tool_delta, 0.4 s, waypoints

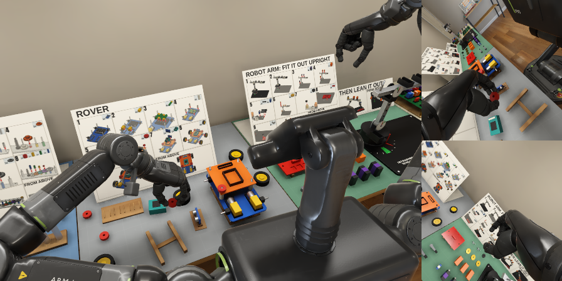R 386 349 768, 0 100 0, -67 0 74, 17, tips 15 24 124, 15 69 126, 7 44 74, -10 40 66, -21 40 59. L -100 622 493, -1 100 0, -96 -1 -27, 17, tips 15 -30 124, 24 -62 126, 6 -62 125, -10 -43 56, -22 -41 51. Base. Camera 758, 0 64 77, 100 0 0

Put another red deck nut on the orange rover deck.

R500500500500500500501t500500501i500499500m500500500r500500500l500500501 L475434486500500447486t502488497i499508497m500503499r500500500l500500500 B500500500
